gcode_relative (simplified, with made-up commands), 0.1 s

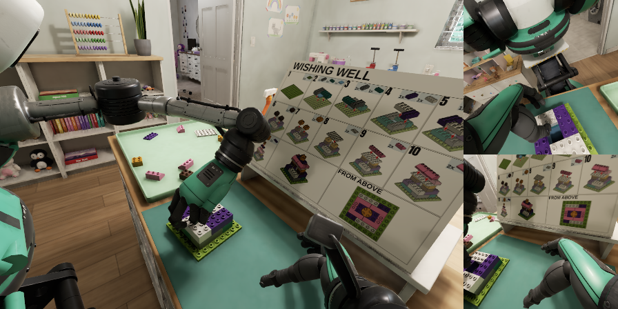R 462 -292 64, 0 70 -72, 100 0 0, 96, tips 15 -12 123, 21 106 124, 4 106 125, -13 107 122, -28 104 102. L 396 -100 73, -2 24 -97, 100 5 -1, 39, tips 15 -19 124, 24 -74 126, 6 -73 125, -10 -40 62, -22 -40 56. Camera 222 -382 393, 63 62 -48, 72 -70 4

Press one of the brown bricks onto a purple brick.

T2 G91 G1 X0.0 Y0.0 Z0.0 A0.0 B0.0 C0.0 S38.5
